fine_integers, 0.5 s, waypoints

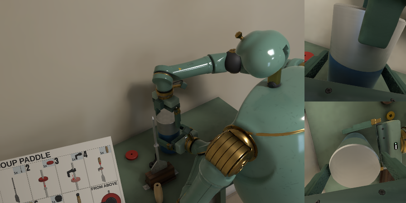R 541 32 154, 0 0 -100, -100 5 0, 105. L 546 32 77, 100 -2 -8, -2 -100 0, 110. Base. Camera -437 948 1223, 61 -53 -59, -71 -70 -10
54089,3198,15407,21607,-22801,5,10515,54646,3187,7713,22945,-275,21222,10975,0,0,0

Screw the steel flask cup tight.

54132,2987,19099,21609,-22800,4,10749,51266,3298,8009,22931,-294,21217,10975,9,13,1
